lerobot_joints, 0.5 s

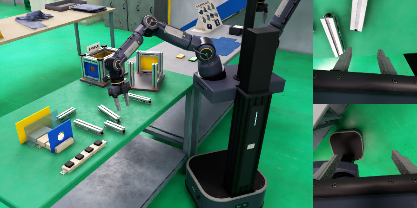R joints -14 -6 -12 106 -21 82 5, 333 -295 351, 0 0 -100, 0 -100 0, 110. L joints 71 47 -57 69 37 66 -91, -72 705 97, -18 -12 -98, 51 -86 1, 52. Torso joints 595. Base. Camera -1457 961 888, 83 -26 -49, -30 -95 0
{"right_j1.pos": -14.4, "right_j2.pos": -6.2, "right_j3.pos": -12.4, "right_j4.pos": 105.5, "right_j5.pos": -21.5, "right_j6.pos": 81.9, "right_j7.pos": 5.3, "right_grip.pos": 100, "left_j1.pos": 71.3, "left_j2.pos": 47.4, "left_j3.pos": -57.4, "left_j4.pos": 68.5, "left_j5.pos": 36.9, "left_j6.pos": 66.3, "left_j7.pos": -90.8, "left_grip.pos": 47, "t1.pos": 595.2, "forward.pos": 0.0, "left.pos": 0.0, "turn_left.pos": 0.0}

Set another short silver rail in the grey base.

{"right_j1.pos": -14.3, "right_j2.pos": -6.1, "right_j3.pos": -12.5, "right_j4.pos": 105.5, "right_j5.pos": -21.5, "right_j6.pos": 81.9, "right_j7.pos": 5.3, "right_grip.pos": 100, "left_j1.pos": 90.0, "left_j2.pos": 60.0, "left_j3.pos": -52.3, "left_j4.pos": 41.7, "left_j5.pos": 42.0, "left_j6.pos": 75.7, "left_j7.pos": -82.1, "left_grip.pos": 47, "t1.pos": 595.2, "forward.pos": 0.1, "left.pos": 0.0, "turn_left.pos": 0.0}
